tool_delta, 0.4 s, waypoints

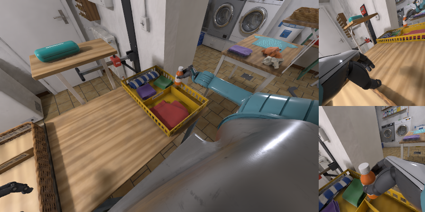R 139 423 599, -70 56 44, 53 0 85, 39, tips 15 20 124, 20 74 125, 4 74 125. L -408 424 -30, 32 92 23, 15 19 -97, 41, tips 15 -19 125, 21 -75 125, 4 -75 125. Base. Head -40 52. Camera 587, 0 78 62, 100 0 0

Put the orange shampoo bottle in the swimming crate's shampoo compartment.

R465501523500500500485t502521495i501487498m500492498 L500500500500500500499t500499501i500500500m500500500 B500500500 E501500
